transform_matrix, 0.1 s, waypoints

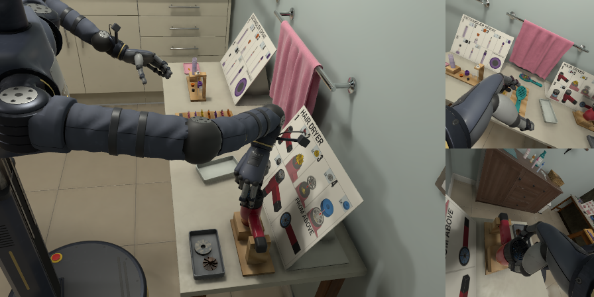R 569 -235 156, 1 -1 -100, -70 -72 0, 52, tips 16 12 124, 24 79 125, 5 79 125, -10 42 56, -22 42 51. L 399 303 252, 35 -76 -54, -91 -41 0, 88, tips 15 5 124, 21 -98 126, 4 -98 125, -13 -99 122, -28 -99 105. Base. Camera 229 -886 909, 27 73 -63, 95 -30 6
right matrix: 0.717 -0.697 0.007 0.569 -0.697 -0.717 -0.006 -0.235 0.009 0.000 -1.000 0.156; gripper: 0.052; thumb: 0.016 0.012 0.124; index: 0.024 0.079 0.125; middle: 0.005 0.079 0.125; ring: -0.010 0.042 0.056; little: -0.022 0.042 0.051
left matrix: 0.226 -0.911 0.345 0.399 -0.495 -0.413 -0.764 0.303 0.839 0.002 -0.545 0.252; gripper: 0.088; thumb: 0.015 0.005 0.124; index: 0.021 -0.098 0.126; middle: 0.004 -0.098 0.125; ring: -0.013 -0.099 0.122; little: -0.028 -0.099 0.105
base: 0.000 0.000 0.000

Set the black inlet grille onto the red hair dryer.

right matrix: 0.719 -0.695 0.001 0.568 -0.695 -0.719 0.001 -0.235 0.000 -0.001 -1.000 0.155; gripper: 0.042; thumb: 0.015 0.011 0.124; index: 0.024 0.078 0.125; middle: 0.005 0.078 0.125; ring: -0.010 0.043 0.056; little: -0.021 0.042 0.051
left matrix: 0.227 -0.911 0.345 0.400 -0.495 -0.413 -0.764 0.302 0.839 0.002 -0.544 0.253; gripper: 0.089; index: 0.021 -0.099 0.125; little: -0.027 -0.099 0.105
